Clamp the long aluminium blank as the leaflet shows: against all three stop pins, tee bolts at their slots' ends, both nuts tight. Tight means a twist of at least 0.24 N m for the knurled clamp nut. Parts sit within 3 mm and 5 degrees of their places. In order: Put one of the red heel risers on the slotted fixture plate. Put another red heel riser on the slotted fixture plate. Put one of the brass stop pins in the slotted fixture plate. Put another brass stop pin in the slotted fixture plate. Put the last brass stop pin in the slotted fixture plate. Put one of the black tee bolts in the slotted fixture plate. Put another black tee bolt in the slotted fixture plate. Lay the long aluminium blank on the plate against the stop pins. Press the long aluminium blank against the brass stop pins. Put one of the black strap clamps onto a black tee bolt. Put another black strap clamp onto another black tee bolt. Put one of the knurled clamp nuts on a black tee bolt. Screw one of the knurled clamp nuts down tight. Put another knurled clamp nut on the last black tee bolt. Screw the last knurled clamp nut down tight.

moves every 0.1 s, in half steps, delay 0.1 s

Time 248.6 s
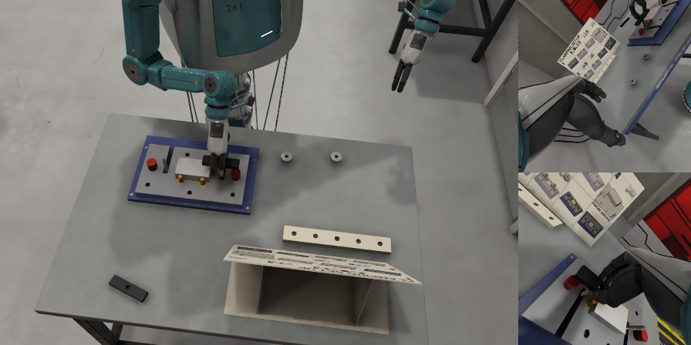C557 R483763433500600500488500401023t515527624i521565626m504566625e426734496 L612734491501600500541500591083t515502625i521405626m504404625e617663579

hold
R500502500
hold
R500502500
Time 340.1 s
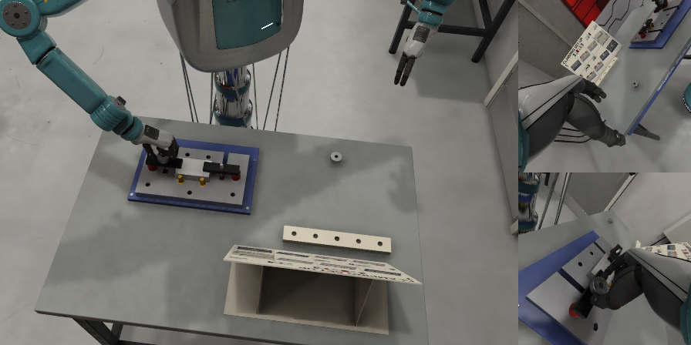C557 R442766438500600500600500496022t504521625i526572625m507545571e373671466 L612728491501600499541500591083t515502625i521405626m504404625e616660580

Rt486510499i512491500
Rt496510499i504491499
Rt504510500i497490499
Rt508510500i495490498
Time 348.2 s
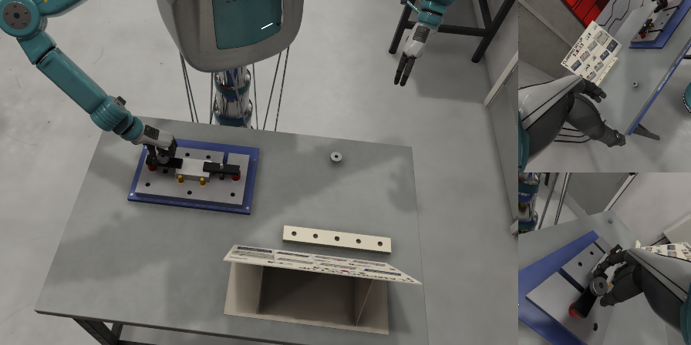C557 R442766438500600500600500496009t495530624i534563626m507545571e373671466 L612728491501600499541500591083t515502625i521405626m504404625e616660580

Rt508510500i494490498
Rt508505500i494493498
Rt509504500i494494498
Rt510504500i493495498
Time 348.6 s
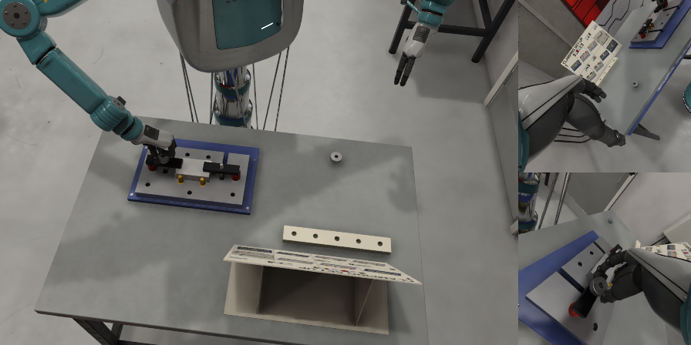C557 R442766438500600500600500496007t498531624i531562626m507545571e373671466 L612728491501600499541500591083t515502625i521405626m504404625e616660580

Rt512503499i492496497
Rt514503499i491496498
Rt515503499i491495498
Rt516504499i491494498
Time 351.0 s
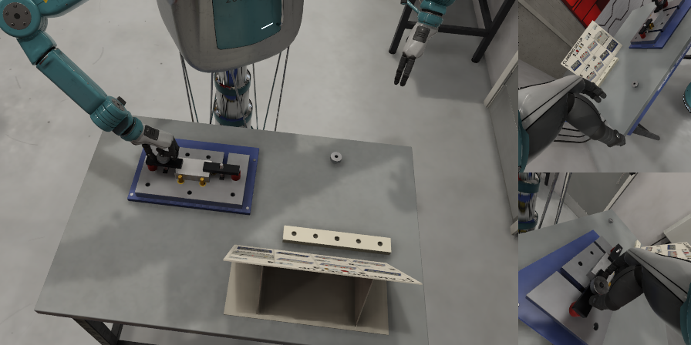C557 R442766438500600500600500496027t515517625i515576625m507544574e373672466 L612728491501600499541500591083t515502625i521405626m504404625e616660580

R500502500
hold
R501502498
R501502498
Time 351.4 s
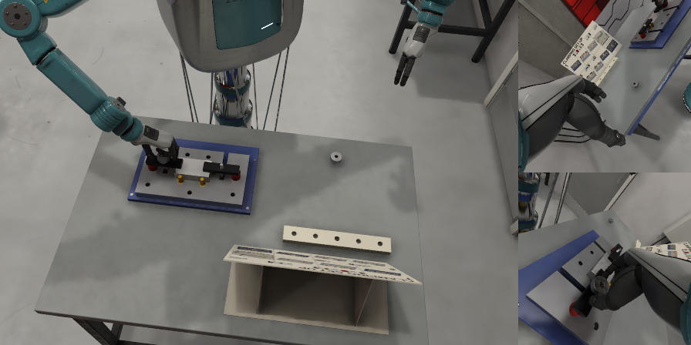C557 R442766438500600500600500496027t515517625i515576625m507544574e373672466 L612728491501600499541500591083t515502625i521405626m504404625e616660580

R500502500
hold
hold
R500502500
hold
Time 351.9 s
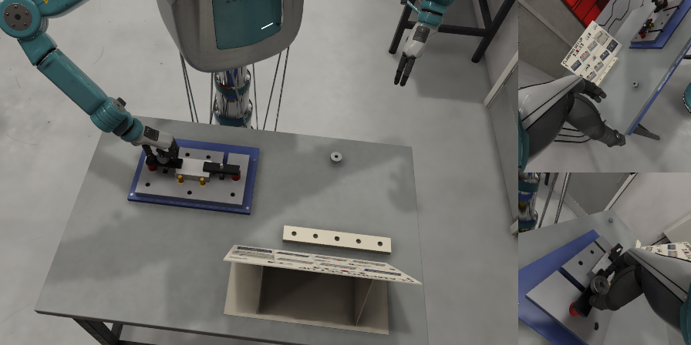C557 R442767438500600500600500496027t515517625i515576625m507544574e373672466 L612728491501600499541500591083t515502625i521405626m504404625e616660580

hold
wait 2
R502498501
R502496501
R500496500
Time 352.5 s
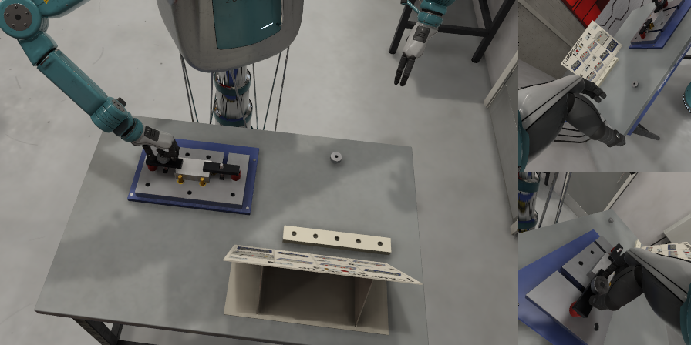C557 R442766438500600500600500496027t515517625i515576625m507544574e373672466 L612728491501600499541500591083t515502625i521405626m504404625e616660580

R500496500
R500496500
hold
R500498500
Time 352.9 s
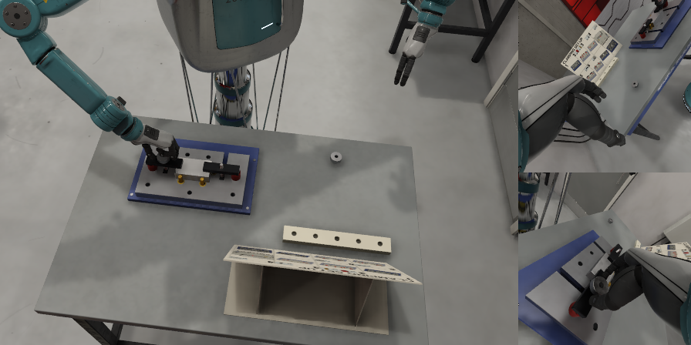C557 R442766438500600500600500496027t515517625i515576625m507544574e373672466 L612728491501600499541500591083t515502625i521405626m504404625e616660580

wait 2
Rt500504500i500497500
Rt500506500i500495500
Ri500495500
Rt500505500i500495500
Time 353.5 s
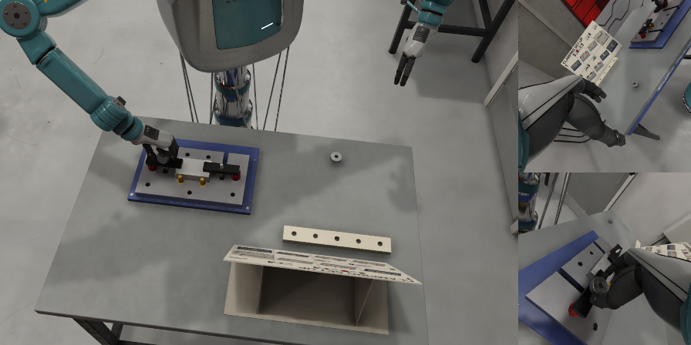C557 R442766438500600500600500496020t515522625i515572625m507544574e373671466 L612728491501600499541500591083t515502625i521405626m504404625e616660580

Rt500501500i500495500
Rt500499500i500495500
Rt500504499i500497499
Rt501509498i501493498m500500497
Rt501513497i502489497
Rm500500497
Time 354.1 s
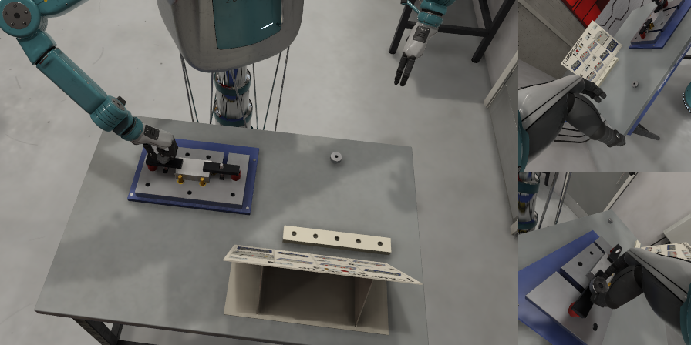C557 R442766438500600500600500496018t515523624i515569625m507544573e373671466 L612728491501600499541500591083t515502625i521405626m504404625e616660580

Rt501512497i501489497m500500497
Rm500500497
Rm500500497
hold
Rm500500497
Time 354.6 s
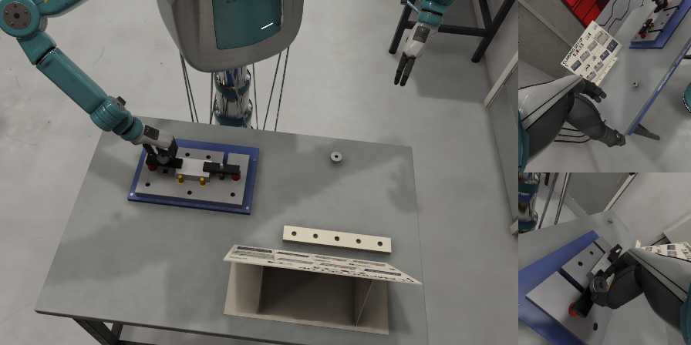C557 R442766438500600500600500496017t515524624i515569625m507544568e373672466 L612728491501600499541500591083t515502625i521405626m504404625e616660580

hold
Rm500500497
hold
Rm500501498
hold
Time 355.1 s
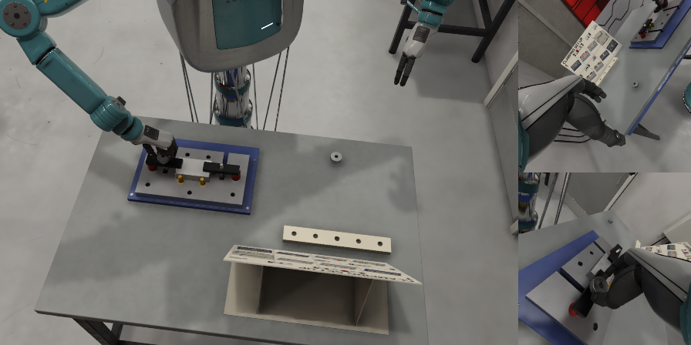C557 R442766438500600500600500496019t515523624i515569625m507545563e373672466 L612728491501600499541500591083t515502625i521405626m504404625e616660580

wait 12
R500500500t500506499i500494499
Rt499500500i500499500
Rt500499500i500501500
Rt500499500i500502500
Rt500498500i500502500
Rt500497500i500503500
Rt500497500i500503500
Rt500497500i500503500m500499504
Ri500502500m500499507
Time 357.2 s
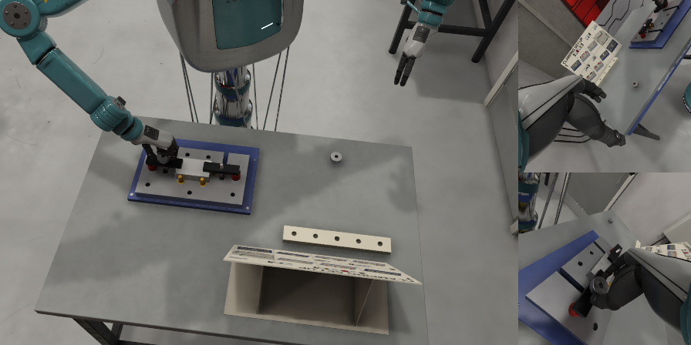C557 R442766438500600500600500496025t515519624i515574625m507544564e373672466 L612728491501600499541500591083t515502625i521405626m504404625e616660580

Rm500499507
Ri500501500m500500506
hold
Rm499500503
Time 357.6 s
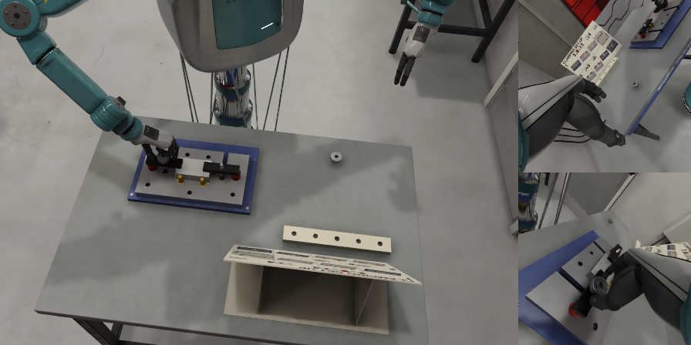C557 R442766438500600500600500496026t515518624i515575625m507543573e373672466 L612728491501600499541500591083t515502625i521405626m504404625e616660580

hold
Rm500500501
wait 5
R500500500500488500500
R500500500500468500500
R500500500500454500500
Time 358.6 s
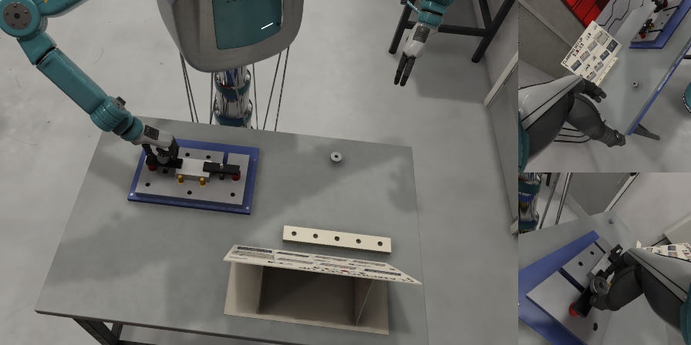C557 R442766438500600500600500503026t515518624i515576625m506543574e373673466 L612728491501600499541500591083t515502625i521405626m504404625e616660580

R500500500500450500500
R501500498500448500500
R501500498500446500500
R500500500502446501500
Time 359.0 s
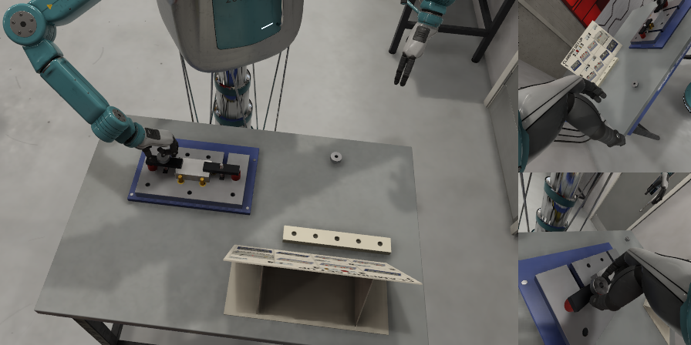C557 R442766438500600500592500539026t515518624i515576625m506543574e377681465 L612728491501600499541500591083t515502625i521405626m504404625e616660580

R500500500502446501500
R500500500500442500500
R500500500500438500500
R500500500500438500500
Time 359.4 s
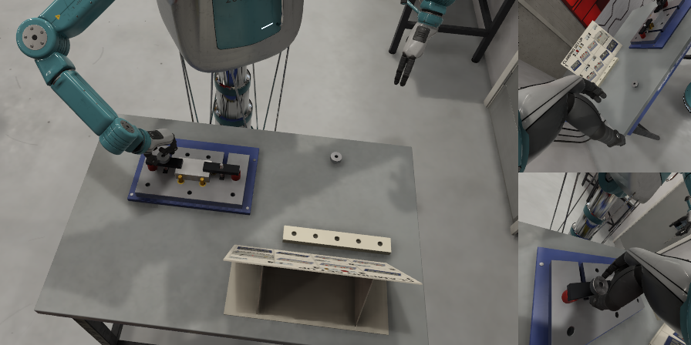C557 R442766438500600500564500577026t515518624i515576625m506543574e384688461 L612728491501600499541500591083t515502625i521405626m504404625e616660580

R500500500502438501500
R500500500500436503500
R501500498499436502500
R502500501500438500500
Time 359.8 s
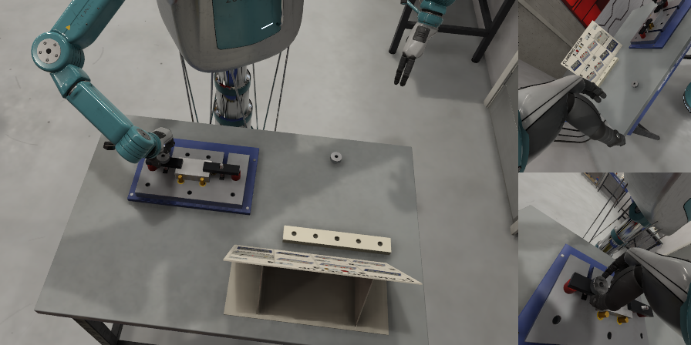C557 R442766438500600500528500596026t515518624i515576625m506543574e392693456 L612728491501600499541500591083t515502625i521405626m504404625e616660580

R502500501500438500500
R500500500499438502500
R500500500499438502500
R500500500500438500500
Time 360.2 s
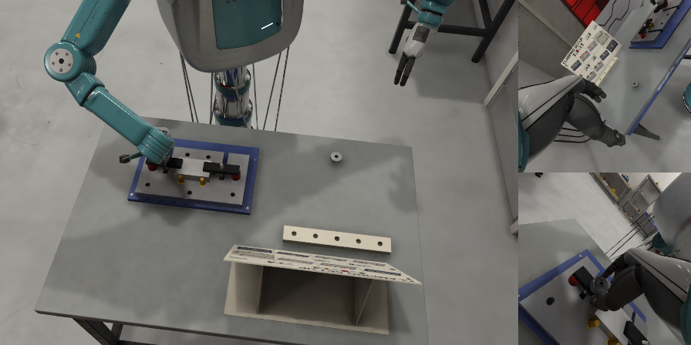C557 R442766438500600500476500597026t515518624i515576625m506543574e398695452 L612728491501600499541500591083t515502625i521405626m504404625e616660580

R500500500500436500500
R500500500500436500500
R500500503502438501500
R500500500500438500500
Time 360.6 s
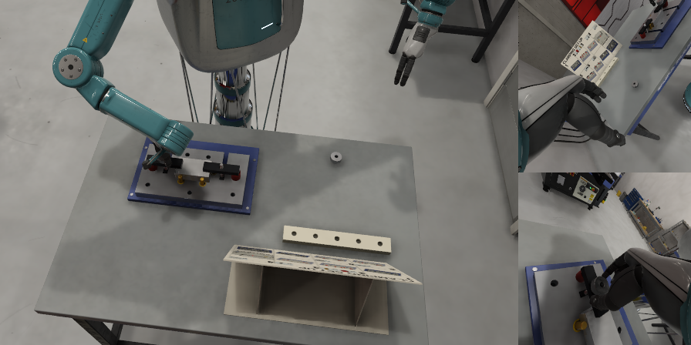C557 R442766438500600500439500579026t515518624i515576625m506543574e402696450 L612728491501600499541500591083t515502625i521405626m504404625e616660580

R500500500500438500500
R500500500499438502500
R502502501500442500500
R500500500500456500500
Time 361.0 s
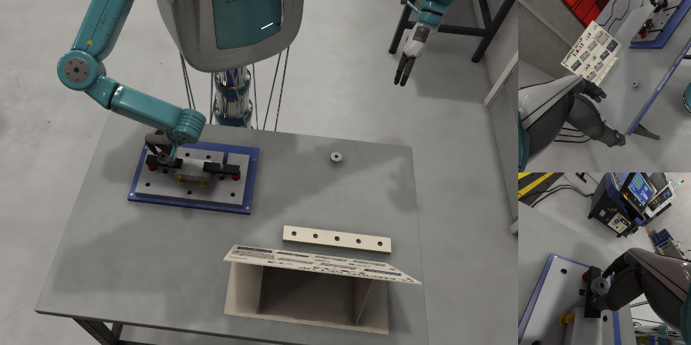C557 R442766438500600500410499544026t515518624i515576625m506543574e404695448 L612728491501600499541500591083t515502625i521405626m504404625e616660580

R500500500500468500500
R500500500500474500500
R500500500500474500500
R500500500500474500500
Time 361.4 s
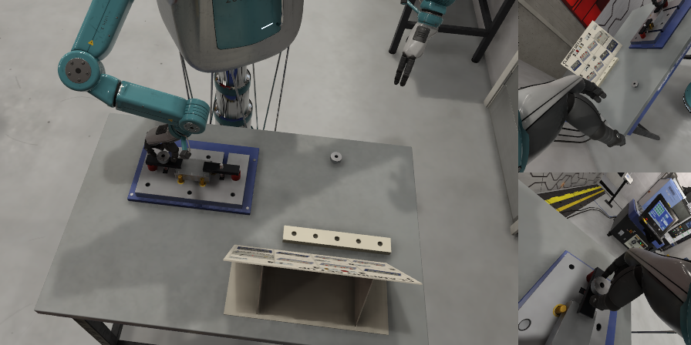C557 R442766438500600501402499521026t515518624i515576625m506543574e404694447 L612728491501600499541500591083t515502625i521405626m504404625e616660580

R500500500500472500500
R500500500500478500500
hold
R500500500500498500500
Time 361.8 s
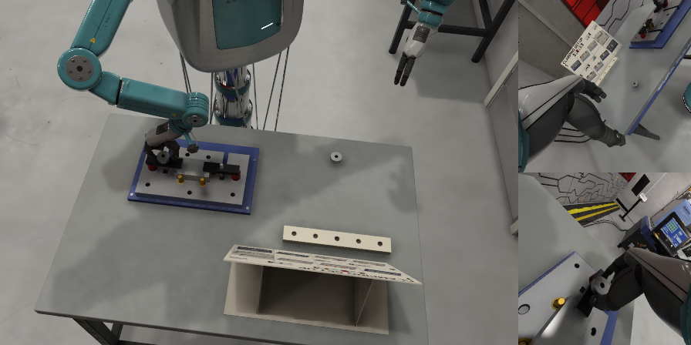C557 R442766438499600500400499504026t515518624i515576625m506543574e406687441 L612728491501600499541500591083t515502625i521405626m504404625e616660580

hold
hold
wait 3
Rt500505500i500495500
hold
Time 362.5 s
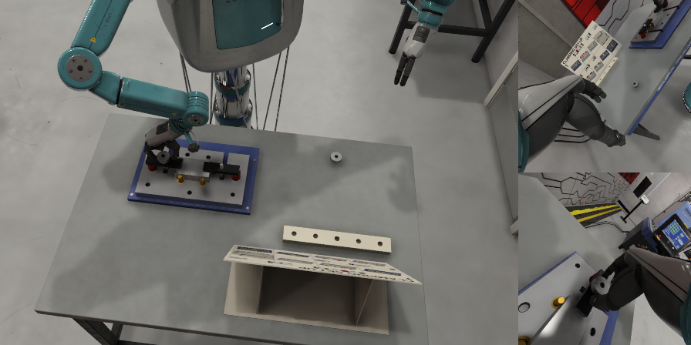C557 R442766438500600500400500504025t515519624i515575625m506543574e406687441 L612728491501600499541500591083t515502625i521405626m504404625e616660580

Ri500495500
Rt500504500i500495500
Ri500501500
Rt500504500i500501500
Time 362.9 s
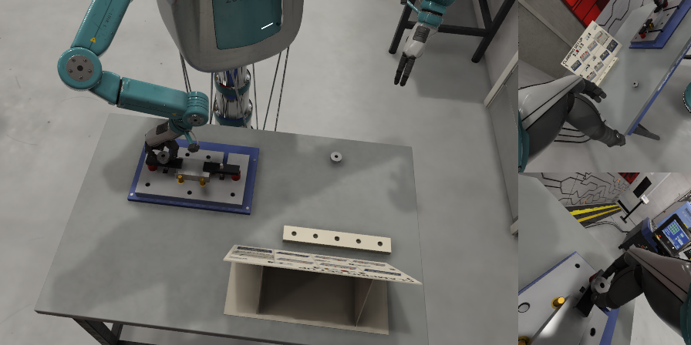C557 R442766438500600500400500504019t515524624i515572626m506543574e406687441 L612728491501600499541500591083t515502625i521405626m504404625e616660580

R500500500t501502499i501495499
Rt501507498i501490498m500500497
Rt501510498i502486497
Rm500500497
Rm500500497
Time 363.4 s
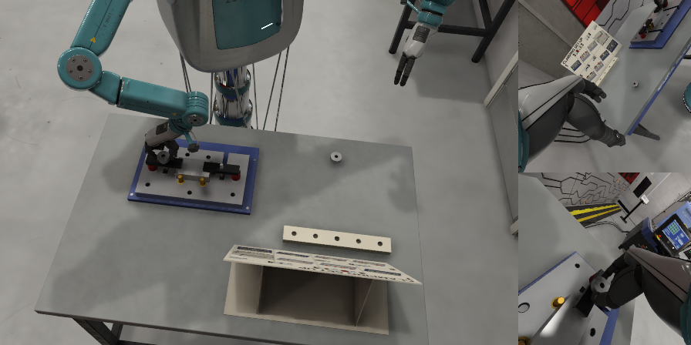C557 R442766438499600500400499504017t515524624i516569625m507543571e406687441 L612728491501600499541500591083t515502625i521405626m504404625e616660580

Rm500500497
Rm500500497
hold
Rm500500497
hold
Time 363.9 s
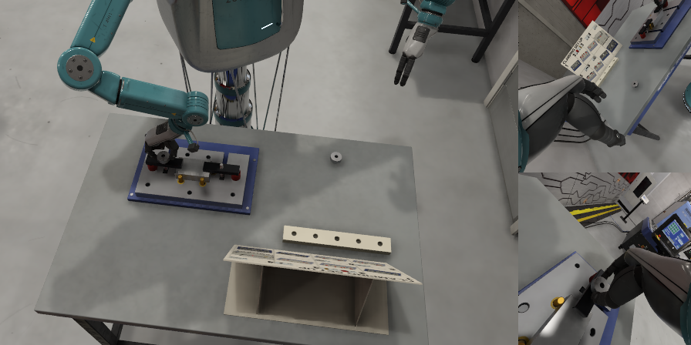C557 R442766438500600500400500504017t515524624i516569625m507544567e406687441 L612728491501600499541500591083t515502625i521405626m504404625e616660580

Rm500500497
hold
hold
Rm500501498
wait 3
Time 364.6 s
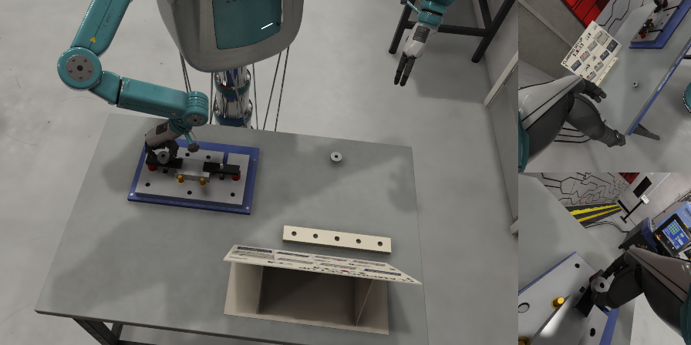C557 R442766438500600500400500504017t515524624i516569625m507545563e406687441 L612728491501600499541500591083t515502625i521405626m504404625e616660580

R500500500500506500500
R500500500500518500500
R501500498500528500500
R500500500500530500500
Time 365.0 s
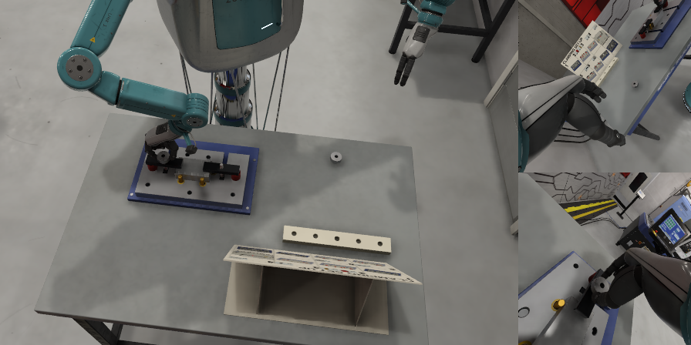C557 R442766438500600500401500515017t513524624i516569625m507545563e406687442 L612728491501600499541500591083t515502625i521405626m504404625e616660580

R500500500500532500500
R502500501500532500500t505510498
R502500501500532500500
R499500502500532500500t508511498
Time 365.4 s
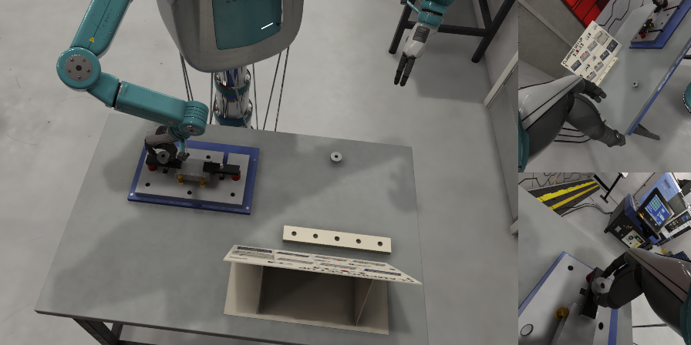C557 R442766437499600499407500537017t513525624i517569625m507545563e405687442 L612728491501600499541500591083t515502625i521405626m504404625e616660580

R500500503503532500500
R500500503503528500500
R500500503500520500500
R500500503500514500500
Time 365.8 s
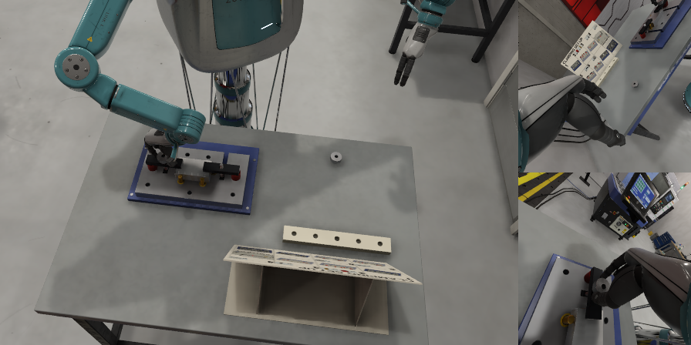C557 R441766437499600500416499554016t516525624i517568625m507545563e405687442 L612728491501600499541500591083t515502625i521405626m504404625e616660580

R500500503501512498500
R500498503501512498500t500509498i499491498
R502498501500512500500
R502500501500510500500
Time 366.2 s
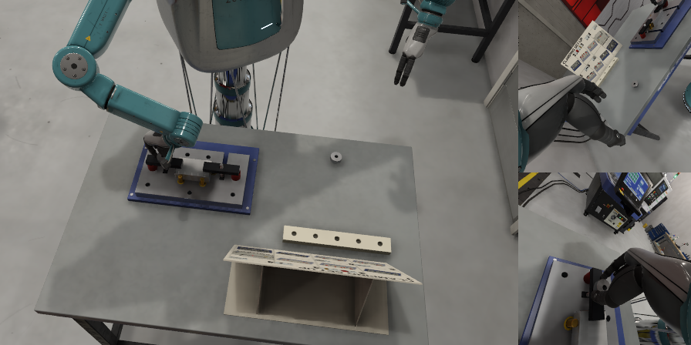C557 R441766436499600500421500561014t516526624i516567625m507545563e404687443 L612728491501600499541500591083t515502625i521405626m504404625e616660580

R502500501500510500500
R502498501501510498500
R500500500501514498500
R500500503500524500500
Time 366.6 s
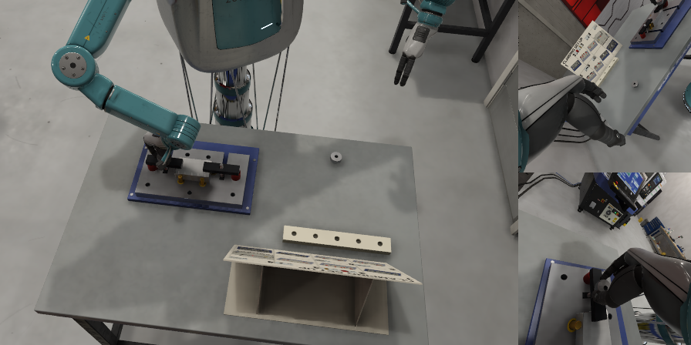C557 R440766436500600500426500567013t516527624i516567625m507545563e403687443 L612728491501600499541500591083t515502625i521405626m504404625e616660580

R499498504500530500500
R499498504501532498500
R500500503501532498500t500505499
R500500503500532500500
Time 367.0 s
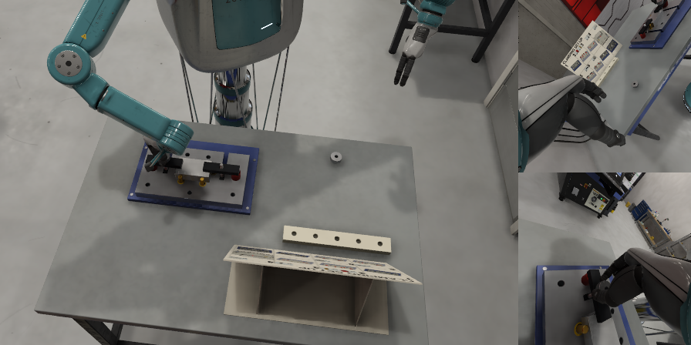C557 R439766436499600500443500582009t517530623i516564625m507545563e401687444 L612728491501600499541500591083t515502625i521405626m504404625e616660580

R502498504500526500500
hold
Rt499504499
Rt499507498i501492498
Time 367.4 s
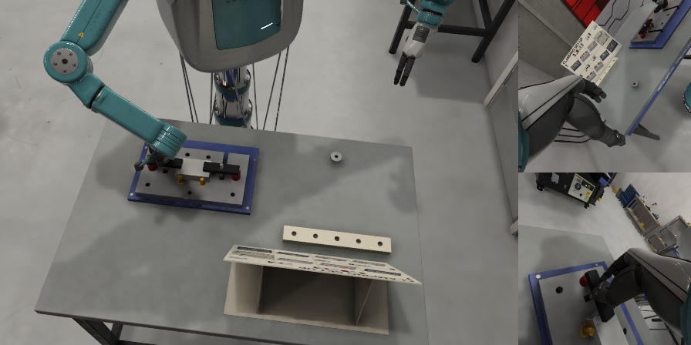C557 R439766436499600500453500588007t518531623i516563624m507545563e400686445 L612728491501600499541500591083t515502625i521405626m504404625e616660580

hold
R505498503501514498500i500492498
R500498507501544498500t498506499
R500498510500570500500
R502500511498578499500t498506499i500493498
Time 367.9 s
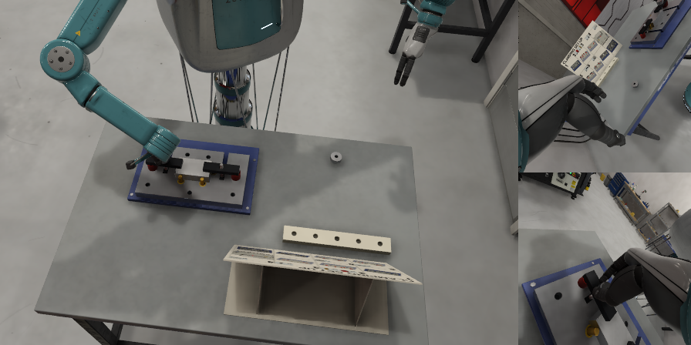C557 R438766437499600500480500598004t517533623i516559624m507544562e396685447 L612728491501600499541500591083t515502625i521405626m504404625e616660580

R506500512500580497500t499507498
R508498513500580497500t499506498i500495499m500501500
R509496511501578498500
R512496511501574498500t499505499i500498500
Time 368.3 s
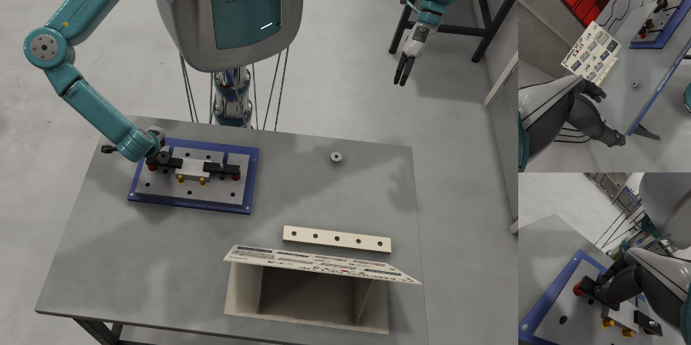C557 R437766440499600501536500593000t517538622i517551622m507545562e387681453 L612728491501600499541500591083t515502625i521405626m504404625e616660580

R513496509498570499500i500499500
R513496509498568499500t500505499
R503496507500564497500t500506499i500500501
R496498502500560497500
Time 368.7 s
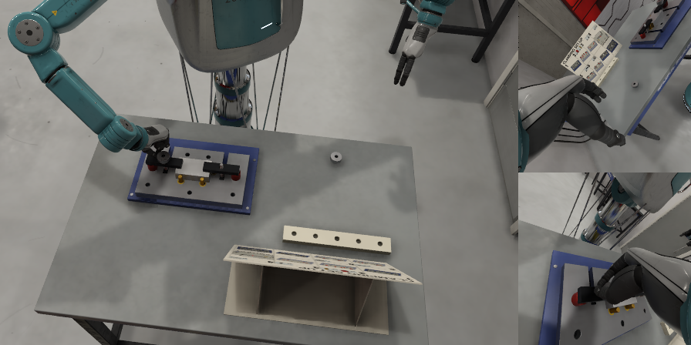C557 R438766442499600501576500565000t517539622i517550622m507545562e379675458 L612728491501600499541500591083t515502625i521405626m504404625e616660580

R496500499498558499500t500504499
R498500499500556500500t499496502i499506503m500498509
R498500499500538500500t499499502i499503503m500498512
R501500498500480500500t499501501i499501502
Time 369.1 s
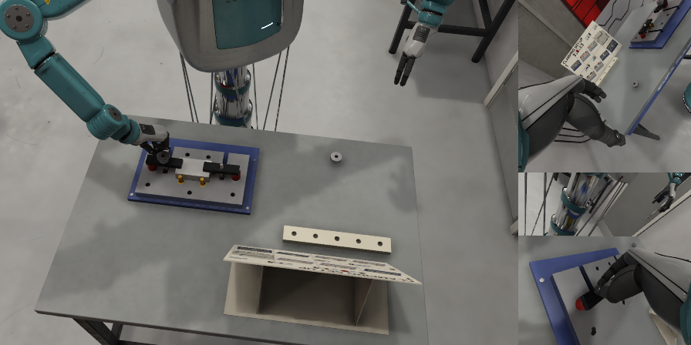C557 R437766442499600501594500534000t515537624i517553625m507543572e375669461 L612728491501600499541500591083t515502625i521405626m504404625e616660580

Rt500504500i500498500
Rt500505500i500497500
hold
Rt500504499i500496499
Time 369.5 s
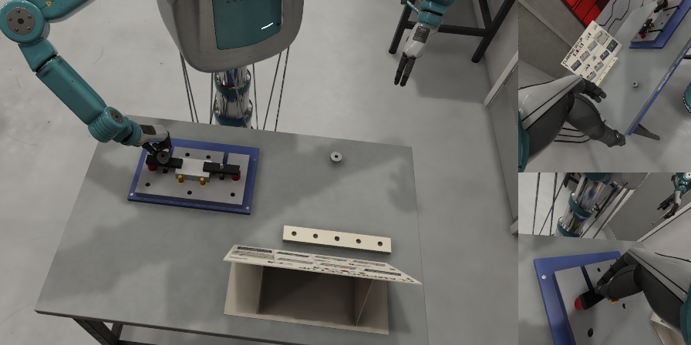C557 R438766442499600501589500545000t515540625i517552626m507543574e376671461 L612728491501600499541500591083t515502625i521405626m504404625e616660580

R500500500500500500500t500501499i500498499
Rt500491500i499509501
Rt500481500i498523501
Rt500480500i499522500
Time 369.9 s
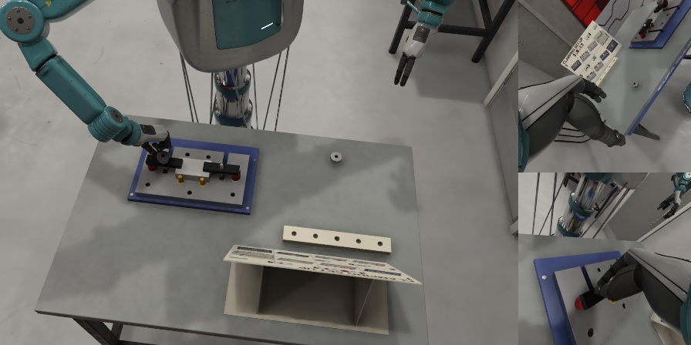C557 R437766442499600501589501545002t515532625i516556625m507543574e376671461 L612728491501600499541500591083t515502625i521405626m504404625e616660580

Ri499524499
hold
Ri500503500
Ri500498501
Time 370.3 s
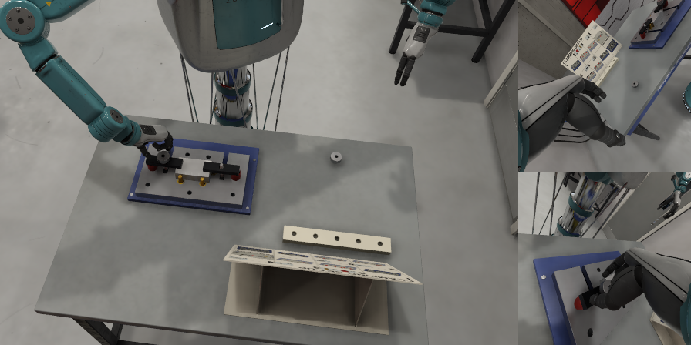C557 R438766442499600501589500545027t515518624i515578625m507543574e376671461 L612728491501600499541500591083t515502625i521405626m504404625e616660580

Rt500499500
hold
hold
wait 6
R500500500500486500500
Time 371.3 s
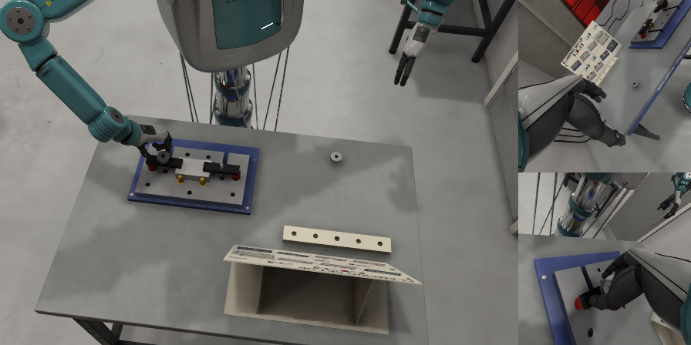C557 R438766442499600501589500545027t515518624i515576626m507543574e376671461 L612728491501600499541500591083t515502625i521405626m504404625e616660580

R500500500500462500500
R500500500500446500500
R501500498500440500500
R501500498500438500500
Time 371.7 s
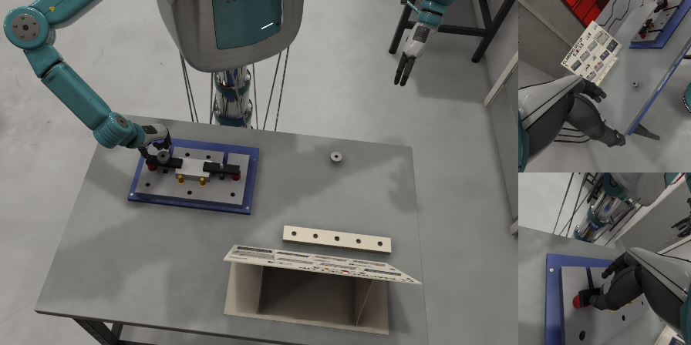C557 R438766442500600500569500573027t515518624i515576626m507543574e380676458 L612728491501600499541500591083t515502625i521405626m504404625e616660580

R500500500502436501500
R500500500502436501500
R500500500499438502500
R500500500499438502500
